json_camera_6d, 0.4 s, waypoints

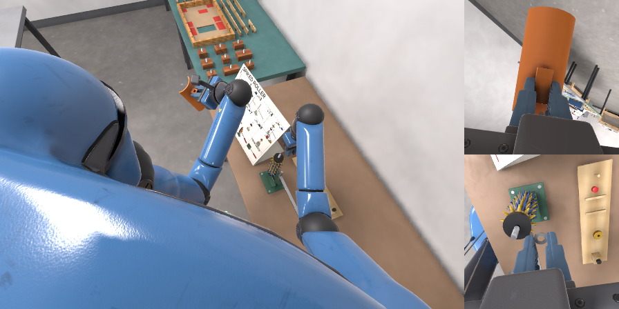R 229 -12 797, 1 45 89, 95 -29 14, 14. L -123 -219 725, -63 -23 74, -44 89 -10, 17. Base. Camera 1747, 0 -45 -89
{"right": {"position": [0.229, -0.012, 0.797], "rotation": [-0.326, -0.844, 0.426, 0.945, -0.294, 0.140], "gripper": 0.014}, "left": {"position": [-0.123, -0.219, 0.725], "rotation": [0.638, 0.389, 0.664, -0.440, 0.892, -0.099], "gripper": 0.017}, "base": [0.000, 0.000, 0.000]}

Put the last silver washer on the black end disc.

{"right": {"position": [0.195, -0.002, 0.797], "rotation": [-0.318, -0.845, 0.429, 0.948, -0.283, 0.145], "gripper": 0.010}, "left": {"position": [-0.123, -0.219, 0.725], "rotation": [0.645, 0.383, 0.661, -0.432, 0.896, -0.098], "gripper": 0.010}, "base": [0.000, 0.000, 0.000]}
